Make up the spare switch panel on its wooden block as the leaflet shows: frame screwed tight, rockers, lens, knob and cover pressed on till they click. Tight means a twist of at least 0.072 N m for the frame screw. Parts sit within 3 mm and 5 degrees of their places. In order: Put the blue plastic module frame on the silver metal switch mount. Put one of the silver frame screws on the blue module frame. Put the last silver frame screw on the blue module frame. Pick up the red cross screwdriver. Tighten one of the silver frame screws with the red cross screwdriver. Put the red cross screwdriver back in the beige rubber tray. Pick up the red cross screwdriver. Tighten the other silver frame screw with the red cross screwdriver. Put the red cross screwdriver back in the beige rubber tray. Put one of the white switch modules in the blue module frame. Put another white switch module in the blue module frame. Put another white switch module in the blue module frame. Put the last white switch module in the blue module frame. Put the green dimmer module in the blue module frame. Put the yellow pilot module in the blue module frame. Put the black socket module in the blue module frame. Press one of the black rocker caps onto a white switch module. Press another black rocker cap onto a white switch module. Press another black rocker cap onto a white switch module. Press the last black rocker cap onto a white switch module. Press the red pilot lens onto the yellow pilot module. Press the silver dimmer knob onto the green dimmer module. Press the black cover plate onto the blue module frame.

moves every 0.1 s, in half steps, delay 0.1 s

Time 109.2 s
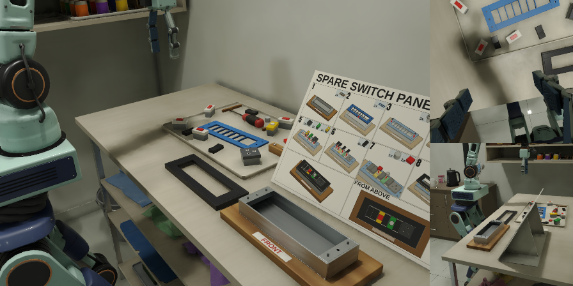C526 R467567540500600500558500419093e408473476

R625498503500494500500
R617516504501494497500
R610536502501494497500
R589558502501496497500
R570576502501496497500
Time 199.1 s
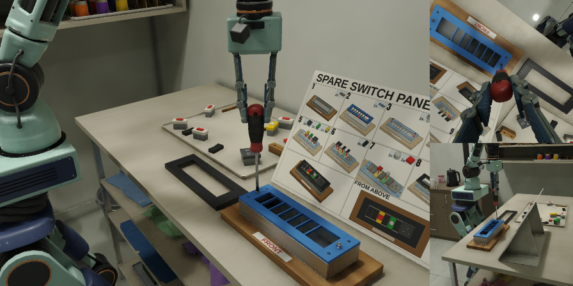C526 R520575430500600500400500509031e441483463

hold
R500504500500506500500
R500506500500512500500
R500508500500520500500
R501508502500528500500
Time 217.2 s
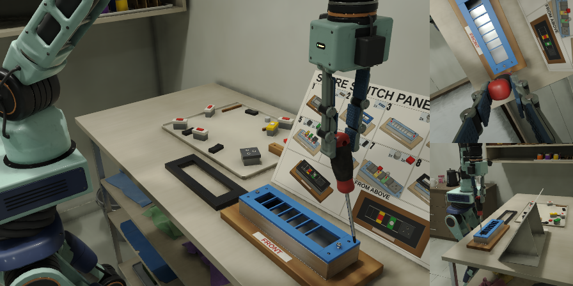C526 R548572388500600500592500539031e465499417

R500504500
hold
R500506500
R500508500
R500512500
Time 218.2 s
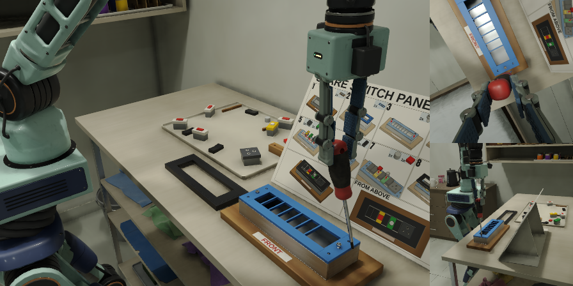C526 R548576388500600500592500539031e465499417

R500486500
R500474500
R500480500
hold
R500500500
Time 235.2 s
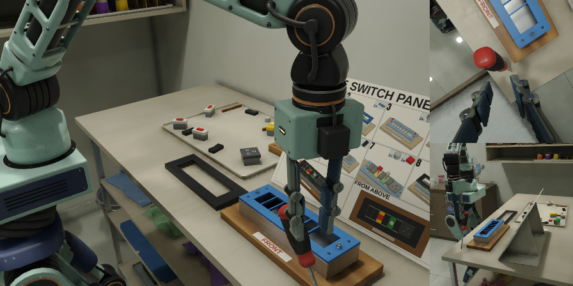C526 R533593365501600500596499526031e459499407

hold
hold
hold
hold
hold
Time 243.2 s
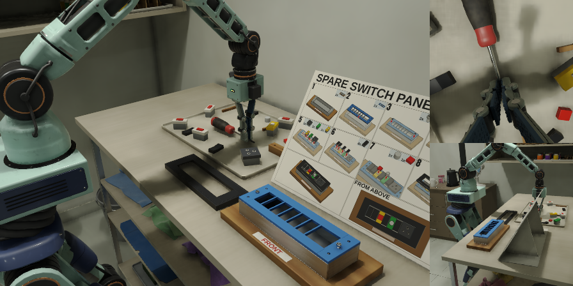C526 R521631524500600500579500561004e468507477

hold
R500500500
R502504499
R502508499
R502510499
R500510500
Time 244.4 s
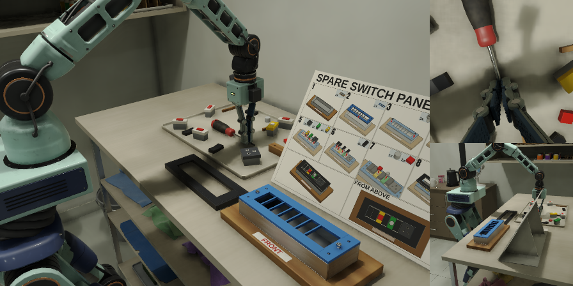C526 R521633524500600500579500561004e469509477

hold
hold
hold
R500492500
R500480500
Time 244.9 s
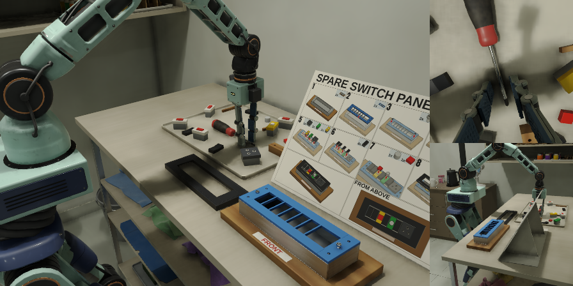C526 R521633524500600500579500561030e469509477

R499464503
R497452505
R483442520500500500522
R466442543
R448454565498500501500
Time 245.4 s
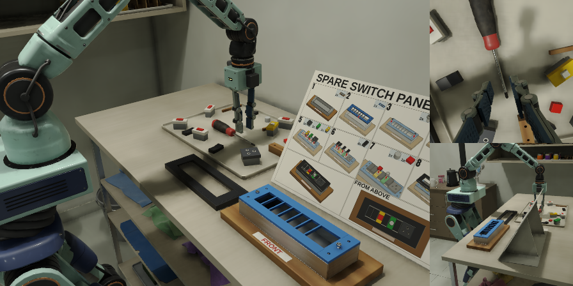C526 R519621527500600501579499561032e465503476

R438474581
R437492584
R441500576
R451508562
R469516540
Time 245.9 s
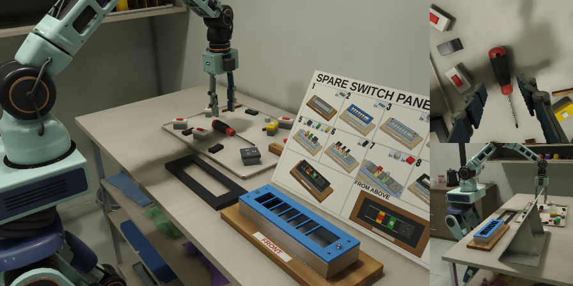C526 R503616547500600500579500561052e457502485

R485518520
hold
R499502503
hold
hold
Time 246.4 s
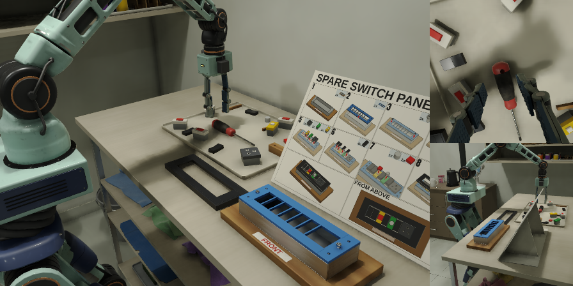C526 R500619551500600500579500561052e456504489

R499508503486500490495
R497514505470502478500
R494516508461502471500
R497516505460500469500
R499516504460500469500
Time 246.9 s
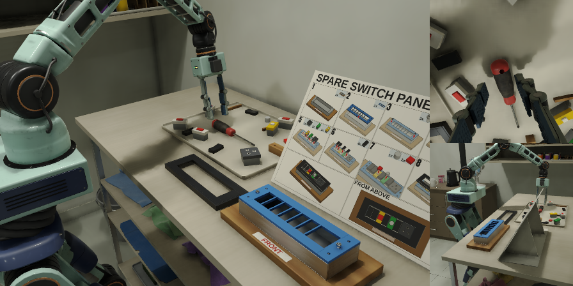C526 R499622552515596479580501560047e450508500

R498516507460500469500
R496516508461500471500
R497516505467500475500
R499520503480500483500
R500524500
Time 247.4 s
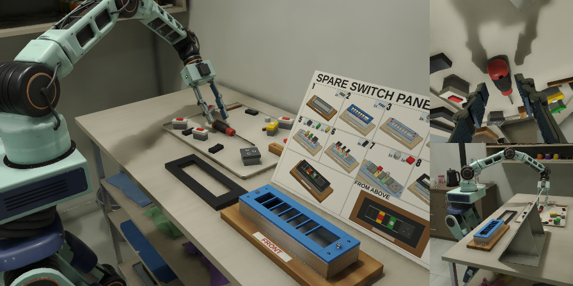C526 R499626554537578450580501560047e439527519

R501526497
R500524500
R498516501
R498506501502500499476
hold
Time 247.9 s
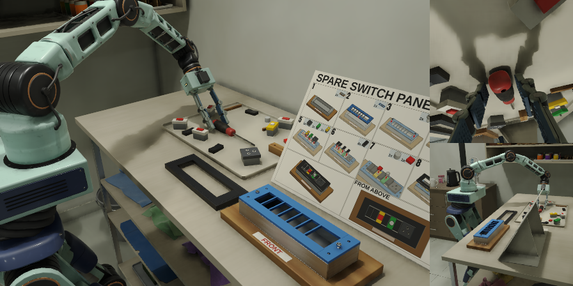C526 R499631554539577449580500560047e438533522

hold
hold
hold
hold
hold
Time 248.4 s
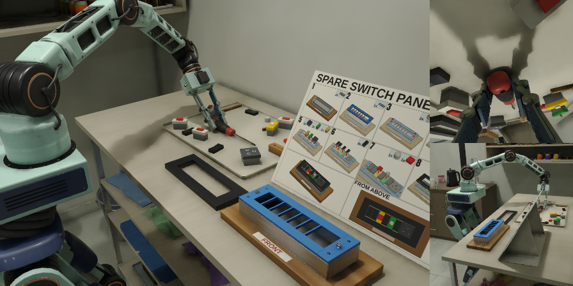C526 R499631554539577449580500560032e438532522

hold
R502480499506500506500
R502460499514500512500
R503444497522500516500
R503440495525500519500
R503436497529500524500
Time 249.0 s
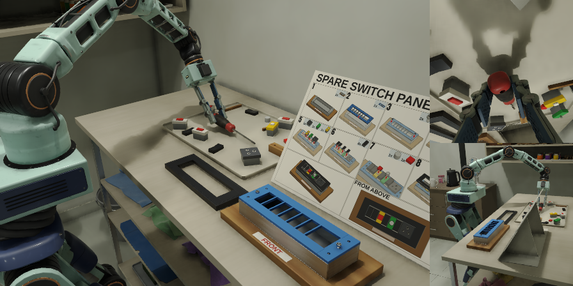C526 R499624554533584457580500560032e440522516

R505434496531500525500
R504434494534502527500
R504434494537500528500
R504436494537500530500
R504440494540500531500
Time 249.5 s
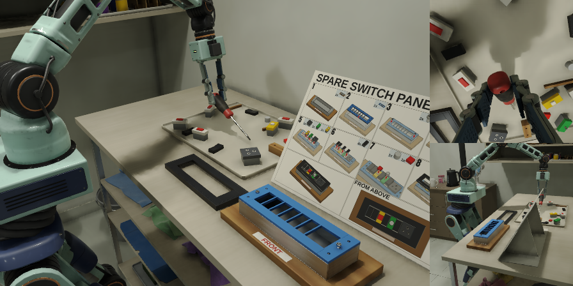C526 R500607553511598486580500560032e448502495

R504448494540500531500
R504454494537500530500
R504466494535500529500
R505472496534500527500
R505482496531500524500
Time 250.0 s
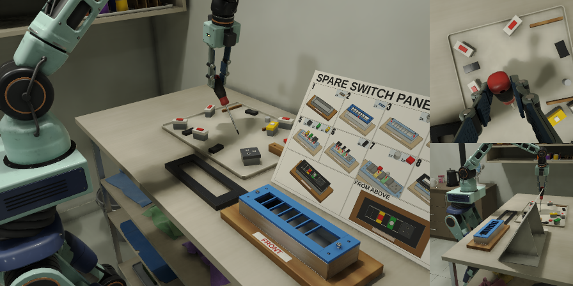C526 R501594551484596521580500560032e458495474

R503488497528500522500
R501494497525500519500
R503500497520500515500
R501500497511500507500
hold
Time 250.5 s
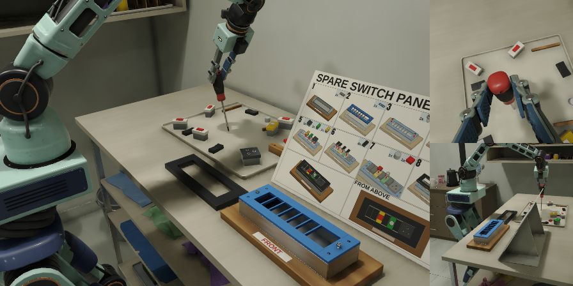C526 R502591550467584544580500560032e467499462

hold
hold
R502502499
R500504500
R500508500
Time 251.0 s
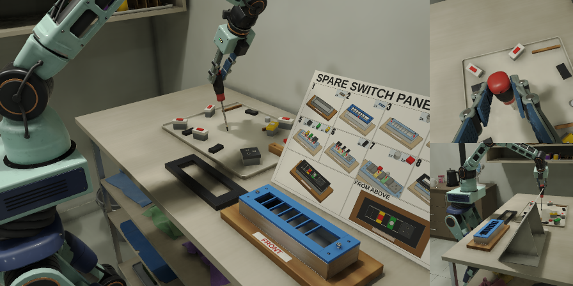C526 R502591550466583545580500560032e467499462

R500510500
R500510500
R500508500
R500500500
hold
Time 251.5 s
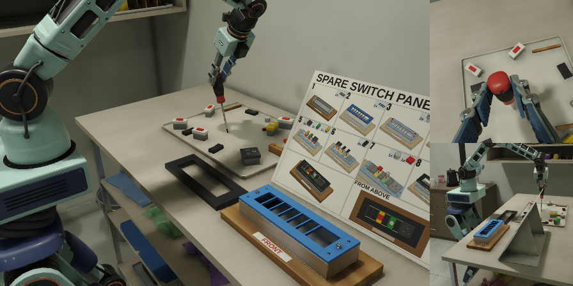C526 R502593550467583545580500560032e467500462

hold
hold
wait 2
R502500499500500500507
hold
hold
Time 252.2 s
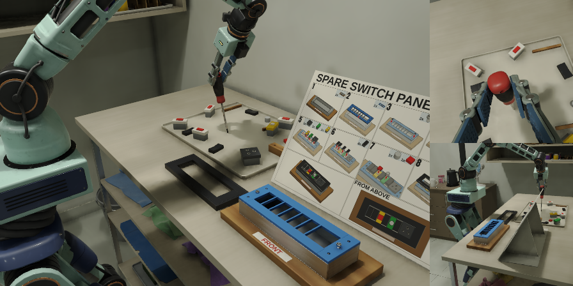C526 R502593550466583545580500560032e468500462

R500502500
R499504498497498497500
R501504497492498494500
R504502494484500490500
R508502491480500485500
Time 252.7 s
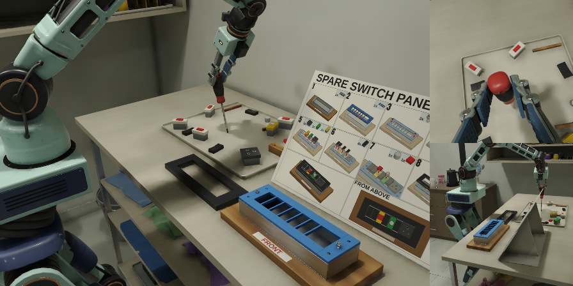C526 R502593550467584543580500560033e467499463

R507504489477500482500
R508506487475500481500
R508506487472500480500
R508508487472500480500
R509508489472502480500
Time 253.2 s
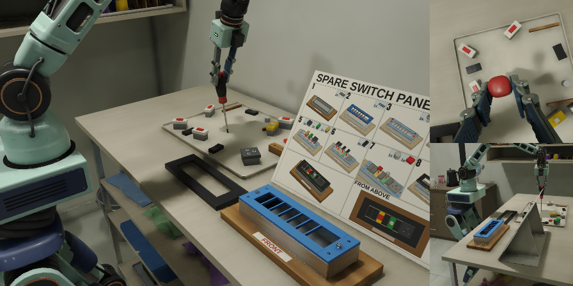C526 R504592548481595524579500561032e460495471

R509510489473502481500
R507510489475500483500
R505512490479500486500
R504512492484500489490
hold
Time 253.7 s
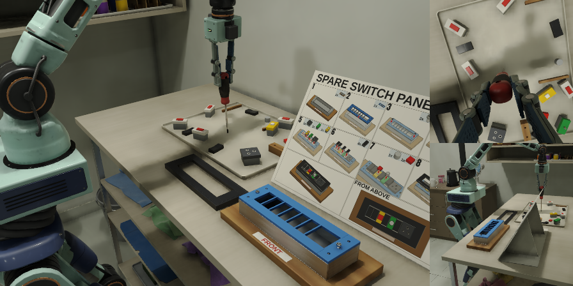C526 R506592545497600504580500560032e453494479

hold
hold
hold
hold
R499484498
R501456496
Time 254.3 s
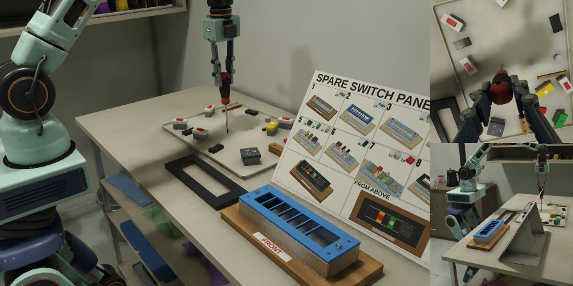C526 R506592545500600501580499560031e452494480

R500424487
R500414468
R506424435500502500500
R509446405498504501500
R509470386498504501500
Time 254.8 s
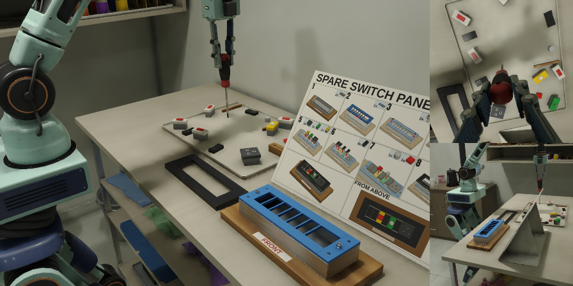C526 R507575537500600500580499560031e447488474

R509486379498504501500
R510496377499504503500
R515498377499504503500
R518500381498504501500
R522500381497504499500
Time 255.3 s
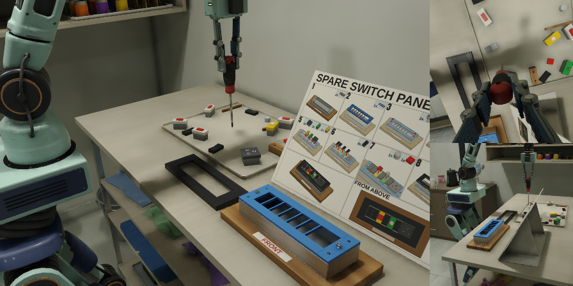C526 R510570505500600501582500557031e439478458

R526500380498504501500
R532500378498504501500
R535500381500504500500
R538498384500504500500
R544498383497504499500
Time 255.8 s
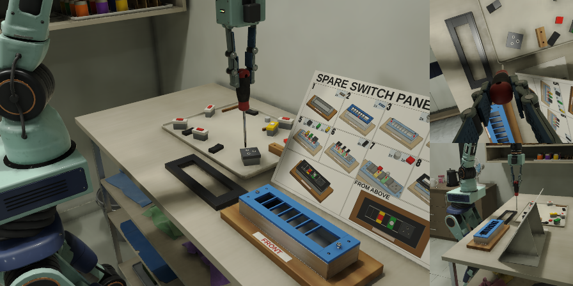C526 R517570473500600501584500554031e436476448

R545502386497504499500
R547502388498504501500
R549500387500506500500
R552500388
R550498389499504498500
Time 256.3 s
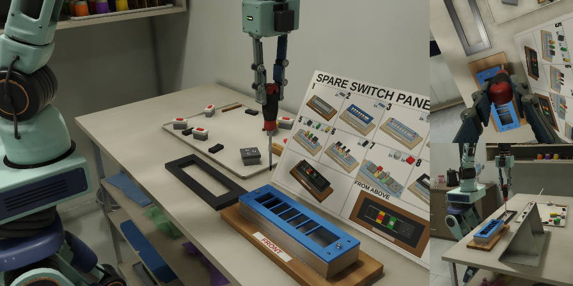C526 R530570441499600500587501550031e445480441

R549498387497504499500
R549500387497504499500
R550502389499504498500
R550500389499506498500
R547502394499506498500
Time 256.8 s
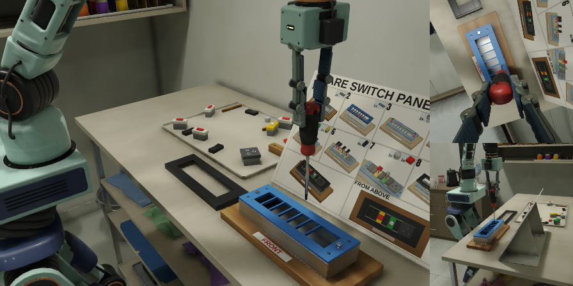C526 R543570411499600500588501547031e458490430

R543504406499504498500
R531510427
R520514451
R512508477
hold
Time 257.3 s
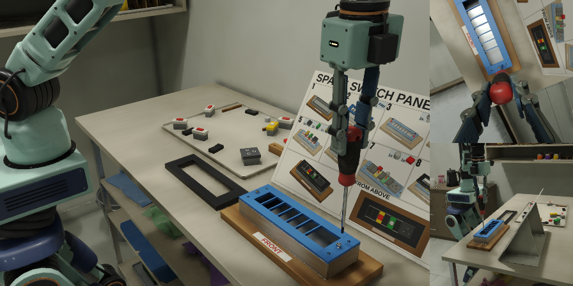C526 R553572388500600500590500545031e471505418

hold
hold
hold
R495500497
R492500496
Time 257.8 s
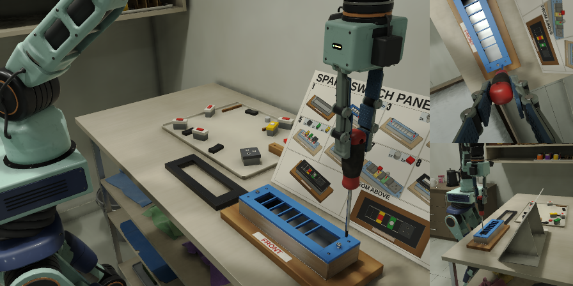C526 R554573388500600500590500545031e471506418

R490500495500502500500
R490500495
R489500493
R492500494
R497502497
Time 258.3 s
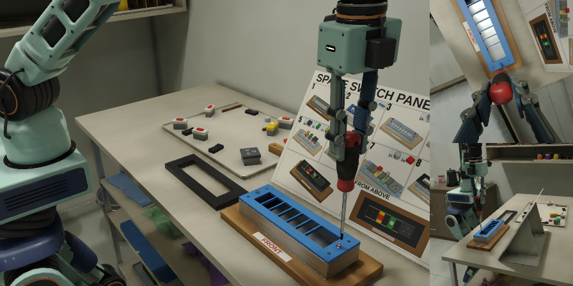C526 R551573386500600500590500544031e469503418

hold
R500504500
R500504500
R500508500
R500510500
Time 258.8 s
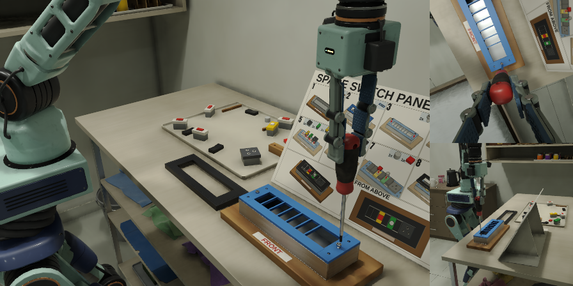C526 R551574386500600500590500544031e469503418

R500512500
R498510501
R500500500
hold
hold
